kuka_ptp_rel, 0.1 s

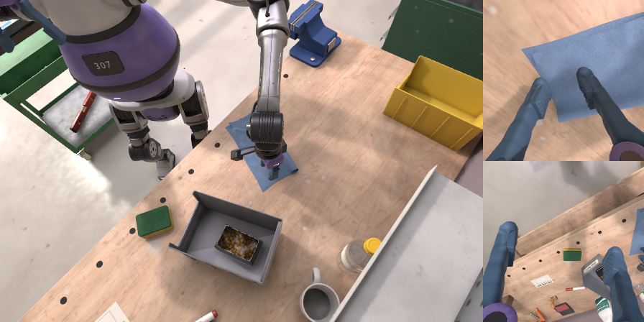R joints 127 5 -83 80 125 -105 82, 375 30 421, 0 0 -100, 0 100 0, 100. L joints 97 58 -117 71 -79 71 -59, 545 493 43, 0 0 -100, -94 -35 0, 33. Torso joints 280. Camera 896 475 783, -46 -7 -89, 6 99 -11

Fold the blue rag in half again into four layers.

L: PTP_REL {A1 -0.70, A2 -0.40, A3 0.02, A4 -0.46, A5 0.06, A6 -0.58, A7 -0.05}
